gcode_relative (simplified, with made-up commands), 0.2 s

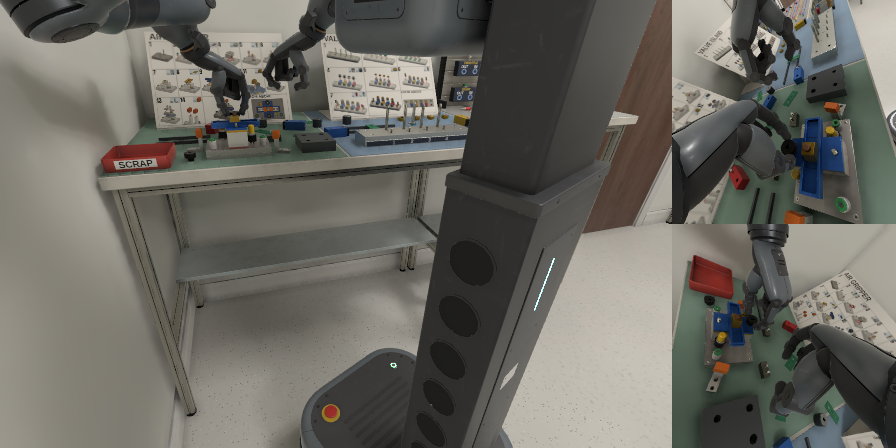R 510 -28 988, 1 1 -100, 89 46 1, 21, tips 17 21 108, 26 72 109, 6 44 75, -13 40 67. L 557 106 947, 0 0 -100, -19 98 0, 10, tips 16 -30 123, 25 -69 125, 6 -45 63, -14 -43 56. Base. Camera -278 454 1104, 68 -55 -48, -63 -78 1

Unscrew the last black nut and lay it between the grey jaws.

T1 G91 G1 X0.0 Y0.0 Z0.0 A0.0 B0.0 C0.0 S20.4
T2 G91 G1 X0.7 Y-0.9 Z0.1 A-0.2 B-0.1 C-22.2 S11.0
T2 M100 (thumb) 0.2 1.5 0.3
T2 M100 (index) 0.1 -1.1 0.3
